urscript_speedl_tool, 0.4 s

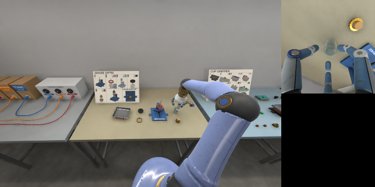R 307 577 540, 5 99 14, -99 7 -14, 58, tips 0 -37 147, 32 18 146, -32 18 146. Base. Camera 1492, 0 63 78, 100 0 0

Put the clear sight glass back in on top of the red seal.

speedl(in_tool([0.013, 0.008, 0.054, -0.14, 0.27, 0.00]), a=5)
rq_move(152)
set_thumb([0.000, 0.000, 0.000])
set_index([0.000, 0.000, 0.000])
set_middle([0.000, 0.000, 0.000])
set_base([0.000, 0.000, 0.000])
